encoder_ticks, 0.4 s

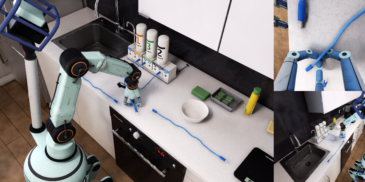R joints 2 5 114 1 50 5, 389 -12 913, 0 0 -100, 99 -13 0, 4, tips 0 -10 133, 9 5 133, -9 5 133. Torso joints 160. Base. Camera -201 -886 2080, 41 58 -71, 81 -58 0
2069,2099,3346,2056,2621,2106,4,0,-10,133,9,5,133,-9,5,133,160,0,0,2048

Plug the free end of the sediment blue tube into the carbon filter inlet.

2070,2099,3348,2056,2619,2152,23,0,-20,133,17,10,133,-17,10,133,160,0,0,2048
